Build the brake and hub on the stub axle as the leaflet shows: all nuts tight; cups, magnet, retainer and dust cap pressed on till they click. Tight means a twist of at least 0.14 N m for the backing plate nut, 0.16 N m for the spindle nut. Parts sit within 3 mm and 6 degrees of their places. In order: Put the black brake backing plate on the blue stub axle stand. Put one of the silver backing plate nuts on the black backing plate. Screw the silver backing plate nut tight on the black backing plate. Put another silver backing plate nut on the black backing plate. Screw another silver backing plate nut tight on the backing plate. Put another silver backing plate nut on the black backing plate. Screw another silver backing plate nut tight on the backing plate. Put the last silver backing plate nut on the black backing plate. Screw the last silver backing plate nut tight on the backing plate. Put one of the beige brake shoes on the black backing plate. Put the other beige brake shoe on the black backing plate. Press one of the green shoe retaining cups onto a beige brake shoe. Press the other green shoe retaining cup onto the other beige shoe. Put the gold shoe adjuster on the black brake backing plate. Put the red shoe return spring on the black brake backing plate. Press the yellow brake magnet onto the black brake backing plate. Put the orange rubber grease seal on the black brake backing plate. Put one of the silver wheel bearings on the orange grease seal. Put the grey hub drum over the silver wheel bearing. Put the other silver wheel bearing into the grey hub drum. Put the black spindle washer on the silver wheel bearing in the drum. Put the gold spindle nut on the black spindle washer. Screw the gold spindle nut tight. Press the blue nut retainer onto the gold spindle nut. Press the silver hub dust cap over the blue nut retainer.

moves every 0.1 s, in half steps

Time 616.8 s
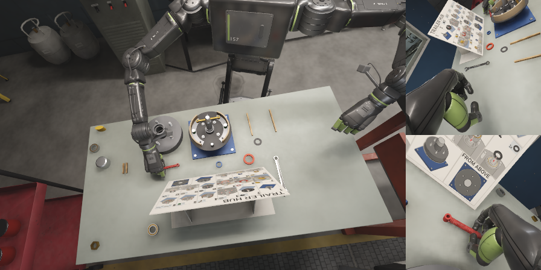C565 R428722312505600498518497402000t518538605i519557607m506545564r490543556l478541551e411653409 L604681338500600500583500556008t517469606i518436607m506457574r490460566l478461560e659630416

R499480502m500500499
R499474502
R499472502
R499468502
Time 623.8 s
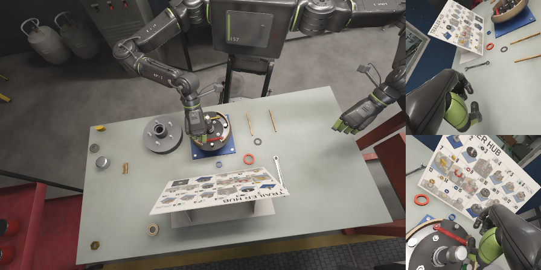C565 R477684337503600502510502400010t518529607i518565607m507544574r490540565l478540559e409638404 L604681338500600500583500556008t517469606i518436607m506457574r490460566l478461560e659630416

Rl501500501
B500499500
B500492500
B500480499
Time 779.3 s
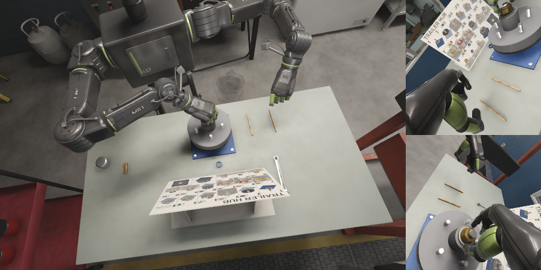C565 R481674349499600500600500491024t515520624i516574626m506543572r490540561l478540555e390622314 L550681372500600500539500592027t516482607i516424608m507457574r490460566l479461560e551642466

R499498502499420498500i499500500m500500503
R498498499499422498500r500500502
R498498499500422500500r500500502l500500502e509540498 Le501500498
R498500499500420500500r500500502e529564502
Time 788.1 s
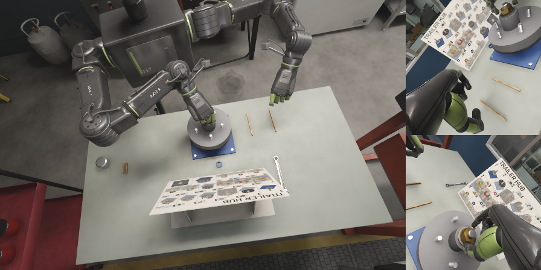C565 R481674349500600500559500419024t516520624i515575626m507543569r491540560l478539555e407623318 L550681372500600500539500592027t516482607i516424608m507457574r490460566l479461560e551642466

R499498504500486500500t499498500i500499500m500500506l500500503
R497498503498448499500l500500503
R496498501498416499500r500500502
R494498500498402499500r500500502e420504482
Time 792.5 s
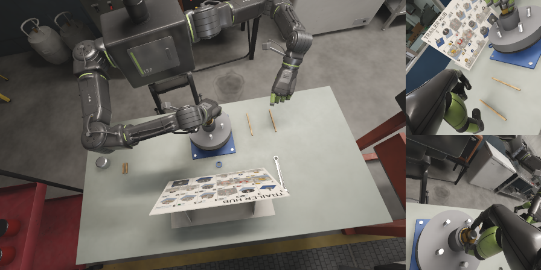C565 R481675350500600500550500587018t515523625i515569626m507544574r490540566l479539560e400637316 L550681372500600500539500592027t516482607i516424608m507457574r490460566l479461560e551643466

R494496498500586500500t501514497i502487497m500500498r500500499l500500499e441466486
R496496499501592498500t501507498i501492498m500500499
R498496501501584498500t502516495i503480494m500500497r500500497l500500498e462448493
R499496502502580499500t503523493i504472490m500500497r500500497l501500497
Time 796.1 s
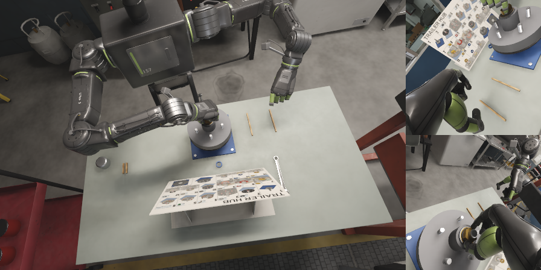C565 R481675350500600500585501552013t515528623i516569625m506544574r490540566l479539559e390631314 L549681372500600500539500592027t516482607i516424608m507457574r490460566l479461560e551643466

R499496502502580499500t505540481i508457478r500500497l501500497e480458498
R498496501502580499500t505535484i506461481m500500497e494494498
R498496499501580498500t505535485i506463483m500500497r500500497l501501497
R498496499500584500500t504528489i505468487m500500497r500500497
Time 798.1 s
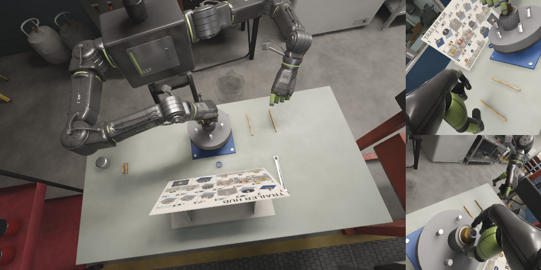C565 R481675349500600500582500558025t515519624i515574626m506544574r490540565l479539560e389630314 L550681372500600500539500592027t516482607i516424608m507457574r490460566l479461560e551643466

R497500503498406501500r500501501
R498496501498410499500t500505500i500494500
R498502501501444498500
R498500501500492500500t500505500i500494500
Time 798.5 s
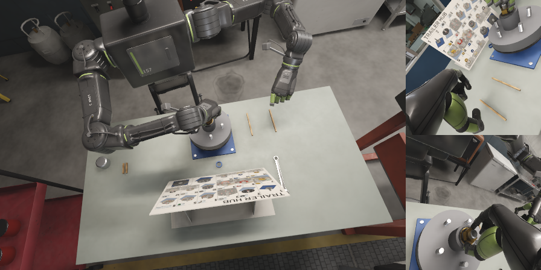C565 R481675350500600501543499590018t515523624i515569626m506544574r490540566l479539560e400637317 L550681372500600500539500592027t516482607i516424608m507457574r490460566l479461560e551642467

R496498501500548500500t500505500
R496496501500586500500t501507499i501491498e439468486
R496494501501592498500t501517495i502481494m500500497r500500497l500500498e445444488
R498494499501586498500t502514496i502482495l501500497
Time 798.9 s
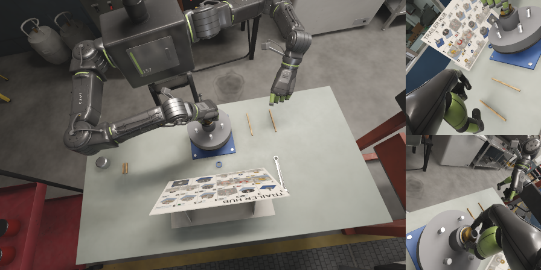C565 R481675350499600500585501552013t515527624i515568626m506544572r490540564l479539559e390631314 L549681372500600500539500592027t516482607i516424608m507457574r490460566l479461560e551642467

R500496500502582499500m500500497r500500497
R498494499502580499500t502511497i502484496m500500497r500500497l501501497e492492498
R496494499501582498500t502512497m500500497r500500497
R496494499501586498500t502511498i501486497m500500497r500500497l500500498
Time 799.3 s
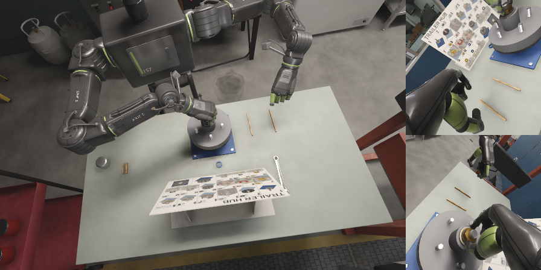C565 R481675349500600500600500495014t514527624i516568626m506544568r490540561l479540555e388627314 L550681372500600500539500592027t516482607i516424608m507457574r490460566l479461560e551641467

R498496501502592501500i501485496m500500497r500500497l500500498
R498496499502598501500t503510498i501486496m500500497l500500498
R496496499501606502500t506508498i501489497m500500497r500501497l500501498
R494498498499598502500t505505499i500493498m500500499r500501499l500500499
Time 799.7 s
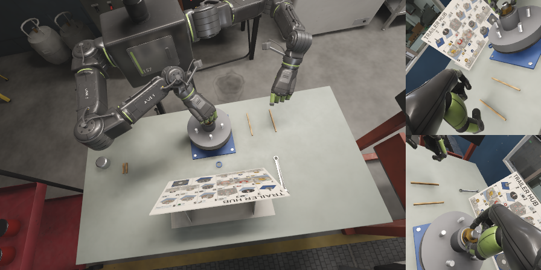C565 R482675350501600501571501430013t515527624i517568626m506544565r490541557l479540553e401626316 L550681372500600500539500592027t516482607i516424608m507457574r490460566l479461560e551642467

R493498496498558501500t500501500i499498500m500500501r500500501l500500501
Rt496497500i499502500m500500502
R487498496499502502500t496496500i499504500
Rt498493500i500507500m500500502r500500501l500500501
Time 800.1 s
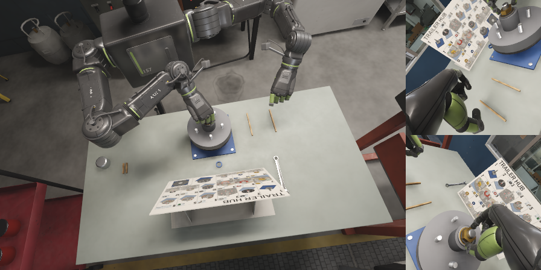C565 R481675349501600500559500419018t511524624i516571626m506544566r491541559l478540554e407626318 L549681372500600500539500592027t516482607i516424608m507457574r490460566l479461560e551641466

Rt501494500i500506500m500500504r500500502l500500502
Rt503497500i500503499m500500505r500498503l500500503
Ri500500499m500500505r500498503l500500503
R498498501500498500500i499499500m500500504r500500502
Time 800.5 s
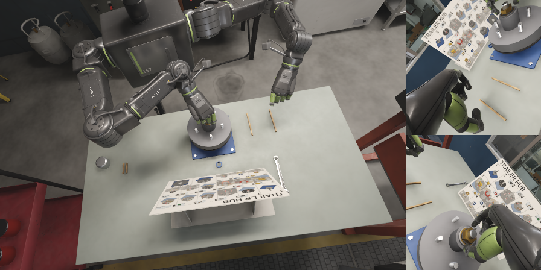C565 R481675349500600500559500419024t514519624i516575625m506543572r491539562l478540557e408626319 L550681372500600500539500592027t516482607i516424608m507457574r490460566l479461560e551642467

R496498501500474500500t501500500r500500502l500500502e479492494
R496498501498438499500
R496498501498418499500r500500502
R496498501499412498500r499501502l501499501
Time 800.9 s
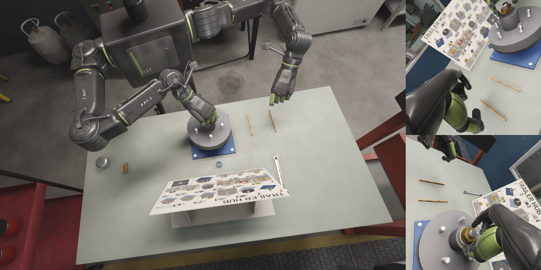C565 R481675349499600500589501454024t515519624i515575626m506543574r491539565l478540558e398626316 L550681372500600500539500592027t516482607i516424608m507457574r490460566l479461560e551642467

R498498501499412498500
R498498501499414498500t500502500i500496499
R499496502499438498500t500505500i500494499
R500496500501472498500i500495500e492496500
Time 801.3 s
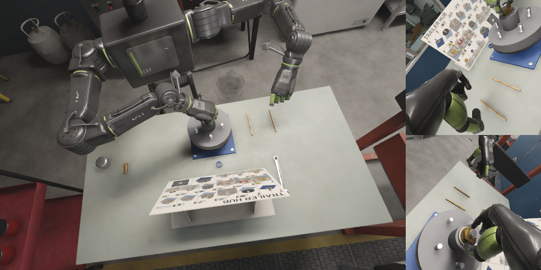C565 R481675349500600499600500504019t515522624i515570625m506543574r490540566l479539559e388627314 L550681372500600500539500592027t516482607i516424608m507457574r490460566l479461560e551642467

Rt500504500i500496500
Rt500503500i500496500
Rt500503500i500495500
Rt500504500i500501500
Rt500501500i500498500
Rt501512497i502486496m500500499r500501499l500500499
Rt502523492i504474491m500500497r500500497l500500497
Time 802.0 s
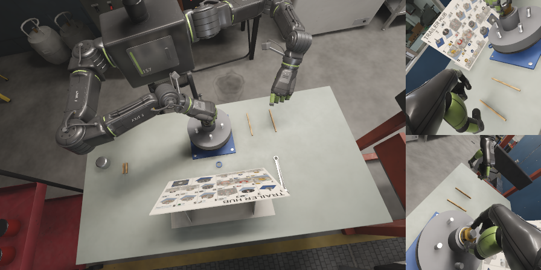C565 R481675349500600500600500505013t515527624i515567625m506543573r490540565l479539559e388627314 L550681372500600500539500592027t516482607i516424608m507457574r490460566l479461560e551642467

Rt503529489i505469487
Ri505470488m500500497r500500497l501501497
Rm500500497r500500497
R497498503500518500500m500500497l501501498
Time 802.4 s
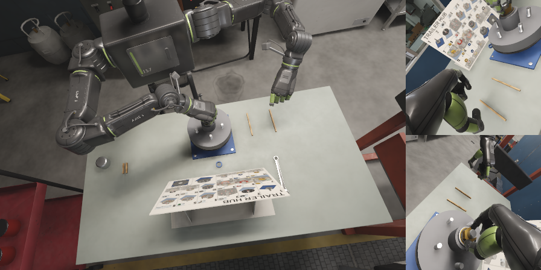C565 R481675349500600500600500503012t515528624i515567625m506544569r490540561l479540555e388627314 L550681372500600500539500592027t516482607i516424608m507457574r490460566l479461560e551642467

R497498503500544500500m500500497r500500497l500500498
R497498503502558501500
R496498501502560501500t507528490m500500497r500501497l500500498
R496498499500554500500
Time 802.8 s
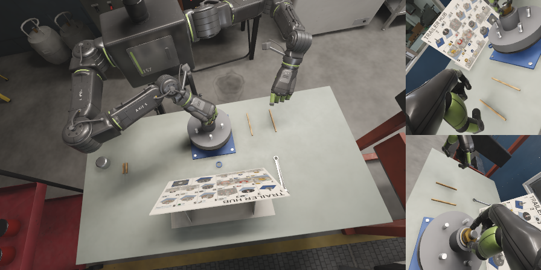C565 R482675350500600500593500464010t507529623i517566625m506544566r490540558l478540553e393626315 L550681372500600500539500592027t516482607i516424608m507457574r490460566l479461560e551642467

R494498498500546500500t513528490m500500497l500501498
R494498498500532500500
Rt518528489m500501498r500501499l500501499
hold
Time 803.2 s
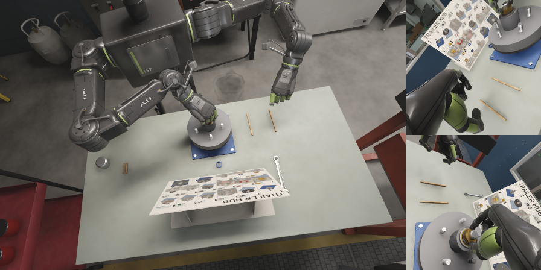C565 R482675350501600500585499448010t505529623i517565625m506544563r490541557l478541551e397626315 L550681372500600500539500592027t516482607i516424608m507457574r490460566l479461560e551642467

Rt520529489r500501499
Rt517526491i502474489
Rt508512498i500488497
Rt499500500i501500500
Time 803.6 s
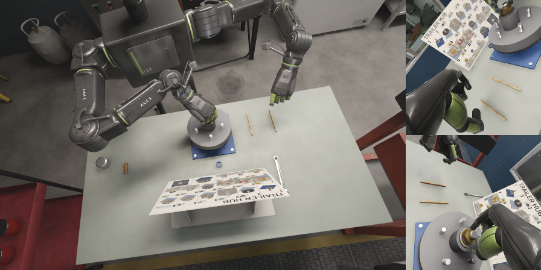C565 R482675349501600500585499448012t505528623i516566625m506545563r490542556l478542551e398626315 L550681372500600500539500592027t516482607i516424608m507457574r490460566l479461560e551642467

Rt500498500i502502500
Rt500496500i501504500
Rt503491500i499507500m500499504r500500503l500499501
Rt506492501i498507500m500498507r500499504l501498505
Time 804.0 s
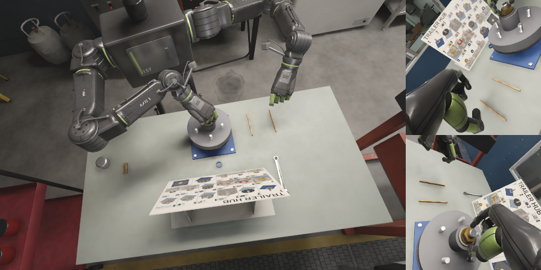C565 R481675349500600500585500447021t507522623i517573626m506544565r490542558l478541552e397626315 L550681372500600500539500592027t516482607i516424608m507457574r490460566l479461560e551642466

Rt507496501m500499508r500499507l500499504
Rt506499501i499500500m500500506l500499503
R498498501i499498500m500501504r500499504l500500502
R498498501500502500500t502500500r500500502
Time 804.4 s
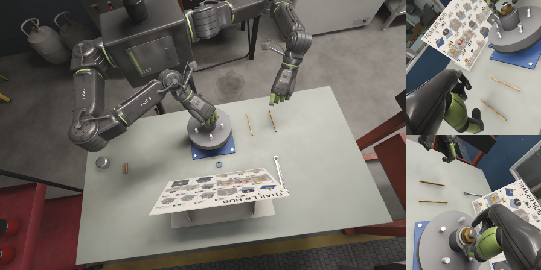C565 R481675349500600500585500447024t514519624i515575625m506543573r490540564l478540556e398626316 L550681372500600500539500592027t516482607i516424608m507457574r490460566l479461560e551642467

R498500501502530501500m500500502r500500502l501500502e529492507
R498500501502568501500t501500500
R499498502500564500500l500500502
R499498504500530500500
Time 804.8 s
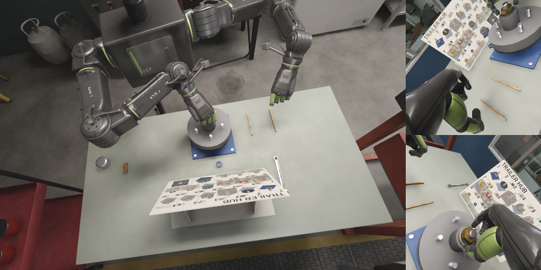C565 R482675349501600500560500420024t515519624i515574625m506543574r490540566l479540558e407625318 L550681372500600500539500592027t516482607i516424608m507457574r490460566l479461560e551641467

hold
hold
Rl501499501
hold
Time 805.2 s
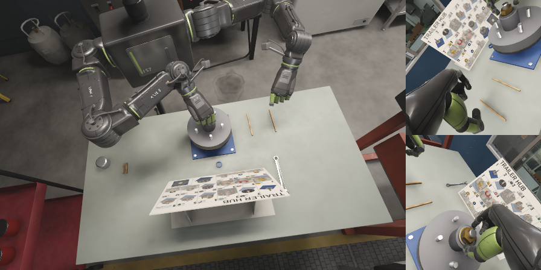C565 R481675349500600500560500420024t515519624i515574625m506543574r490540566l479539560e407625318 L549681372500600500539500592027t516482607i516424608m507457574r490460566l479461560e551641467

hold
hold
hold
R496496501
R496490501
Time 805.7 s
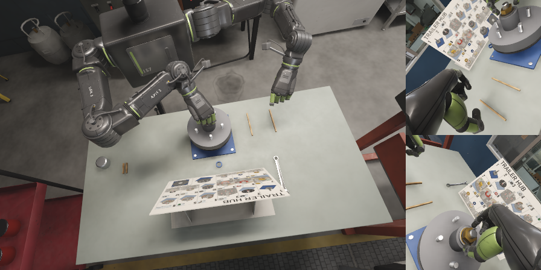C565 R481675349500600500560500420024t515519624i515574625m506543574r490540566l479539560e407625318 L550681372500600500539500592027t516482607i516424608m507457574r490460566l479461560e551641467

R498476501
R498464501
R498460501
R499460496
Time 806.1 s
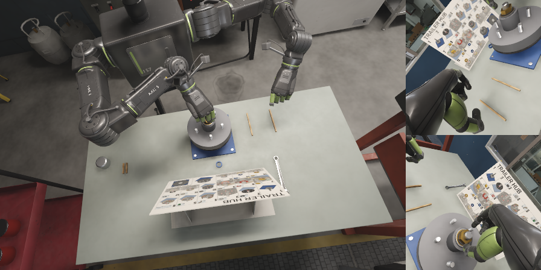C565 R481669349500600500560500420024t515519624i515574625m506543574r490540566l479539560e407622318 L550681372500600500539500592027t516482607i516424608m507457574r490460566l479461560e551641467

R503456478e493468502
R506462454t500497500i500503500e480478496
R512486426498498499500e471500491
R513514414498490499500e466516490
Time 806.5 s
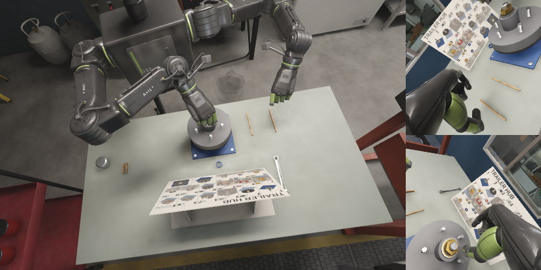C565 R483662340500600500560500420027t515517624i515576625m506543574r490540566l479539560e403619317 L550681372500600500539500592027t516482607i516424608m507457574r490460566l479461560e551641467

R510530434498468499500
R504536459498448499500
R502538473497440497500
R500542479497440497500
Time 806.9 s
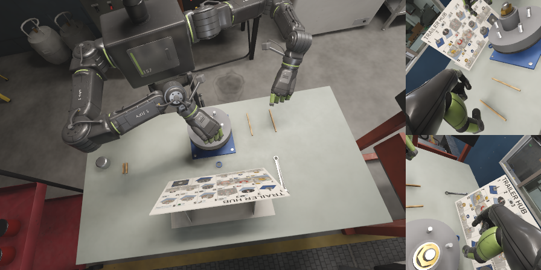C565 R486670328500600500582500443028t515517624i515577625m506543574r490540566l479539560e393626315 L550681372500600500539500592027t516482607i516424608m507457574r490460566l479461560e551642467

R501544482499440498500
R501546484499440498500
R501544484499440498500
R501544484498440499500
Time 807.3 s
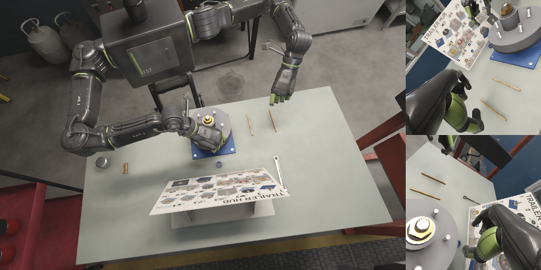C565 R487680324501600500599499485028t515517624i515577625m506543574r490540566l479539560e386634314 L550681372500600500539500592027t516482607i516424608m507457574r490460566l479461560e551642467

R501546484499440498500
R501548484499442498500
R500554479499446498500
R501562477498456499500
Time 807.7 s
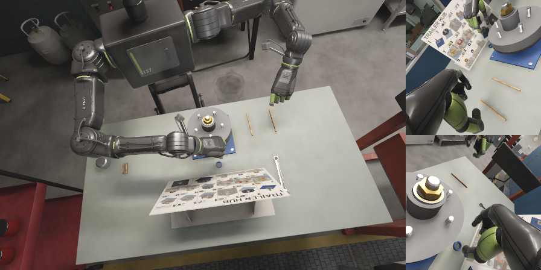C565 R487691320502600501596498528028t515517624i515577625m506543574r490540566l479539560e389643315 L550681372500600500539500592027t516482607i516424608m507457574r490460566l479461560e551642467

R504578474498476499500e527542514
R504586474
R499574481
R498552491
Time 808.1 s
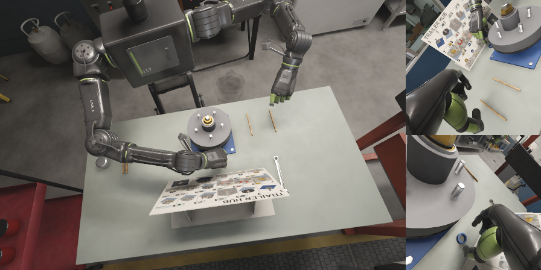C565 R489708315502600501593498538028t515517624i515577625m506543574r490540566l479539560e393652319 L550681372500600500539500592027t516482607i516424608m507457574r490460566l479461560e551642467

R499524498
hold
hold
hold
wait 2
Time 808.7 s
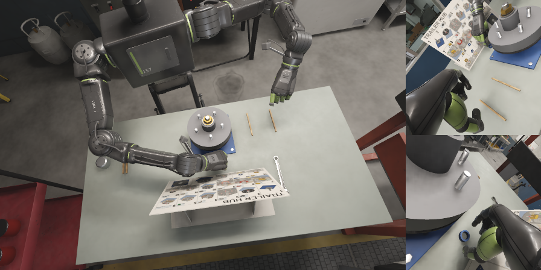C565 R489711315502600501593498538028t515517624i515577625m506543574r490540566l479539560e394654319 L550681372500600500539500592027t516482607i516424608m507457574r490460566l479461560e551642467

R496496499
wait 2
R498498501
hold
R499502504
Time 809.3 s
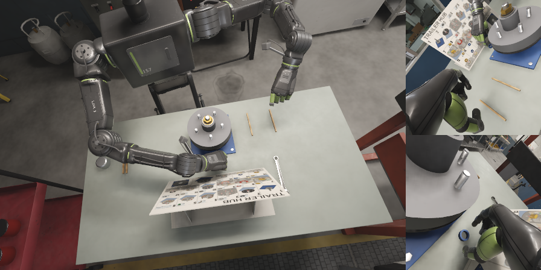C565 R489711314502600501593498538028t515517624i515577625m506543574r490540566l479539560e394654319 L550681372500600500539500592027t516482607i516424608m507457574r490460566l479461560e551642467

R502512507
R503522509
R502522507
R499518504
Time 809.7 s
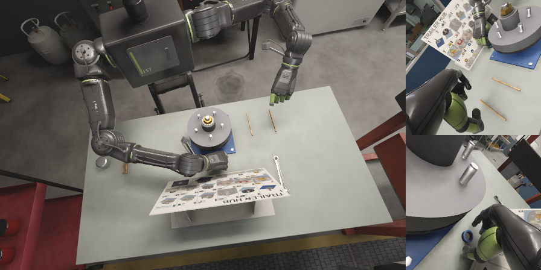C565 R490715315502600501593498538028t515517624i515577625m506543574r490540566l479539560e395656320 L550681372500600500539500592027t516482607i516424608m507457574r490460566l479461560e551642467

R497514503
R498510501
R498508501
R498506501
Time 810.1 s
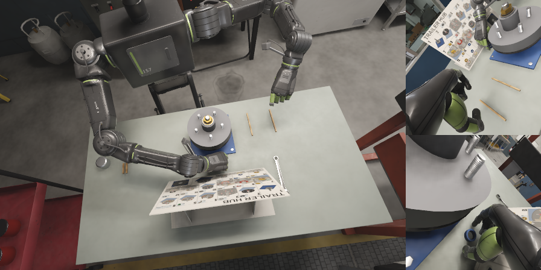C565 R489718315502600501593498538028t515517624i515577625m506543574r490540566l479539560e395658321 L550681372500600500539500592027t516482607i516424608m507457574r490460566l479461560e551642467

R498504501
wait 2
R498500499t500506500i500495500
R501498498
Ri500495500
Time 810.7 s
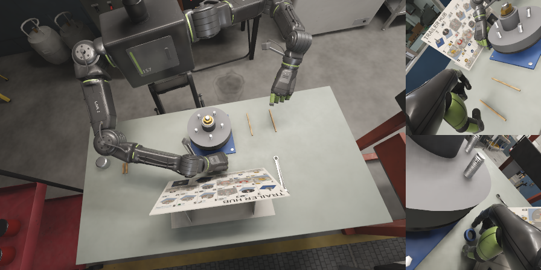C565 R490718315502600501593498538023t515520624i515574625m506543574r490540566l479539560e396658321 L550681372500600500539500592027t516482607i516424608m507457574r490460566l479461560e551642467

Rt500504500i500495500
Rt500504500i500495500
Ri500495500
R498498501t500504500i500495500
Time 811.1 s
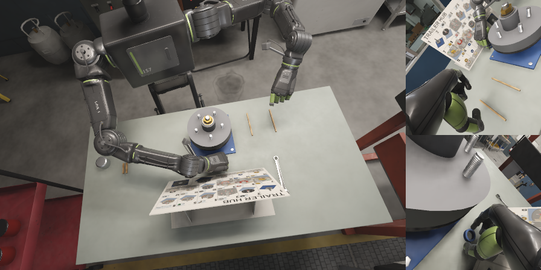C565 R490718315502600501593498538017t515524624i515568626m506543574r490540566l479539560e396658321 L550681372500600500539500592027t516482607i516424608m507457574r490460566l479461560e551642467

Rt500504500i500494500
Rt500504500i500494500
Rt500502499i500497499
Rt501507499i501493498m500500498r500500499l500501498
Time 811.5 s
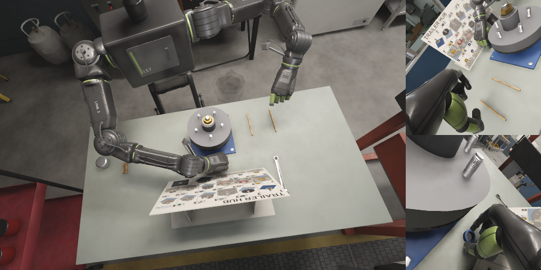C565 R490718315502600501593498538014t515525625i515565626m506543574r490540566l479539560e396658321 L550681372500600500539500592027t516482607i516424608m507457574r490460566l479461560e551642467

R498498501t501511497i502490496m500500497r500500497l500500497
Rt501512497i502490497m500500497
Rt501513497i502489497m500500497r500500497l501500497
Ri501489497m500500497r500500497
